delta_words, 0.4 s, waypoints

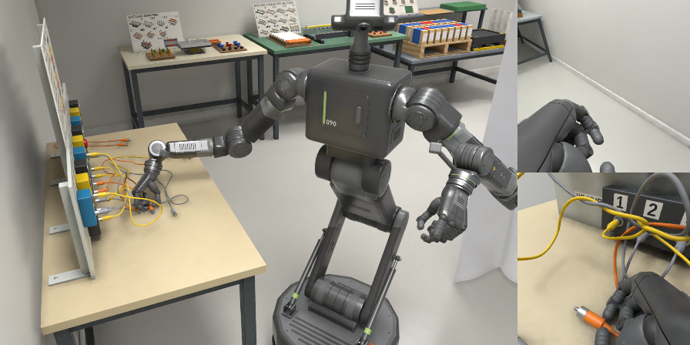R -396 881 1338, 34 83 -44, -79 0 -61, 2, tips 18 35 106, 18 61 107, 6 44 69, -10 41 62, -21 40 55. L 369 646 858, -56 83 5, 10 1 99, 11, tips 17 -28 107, 17 -66 108, 7 -43 74, -10 -41 66, -21 -40 59. Base. Camera 880, -1 48 88, 100 2 0

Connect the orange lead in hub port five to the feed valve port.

R up 42 cw 5 close 2t501509496i501491496m500500499r500501498l500500499 L left 1 open 1t501501500i500500500m500500500r500500501l500500499 B500500500
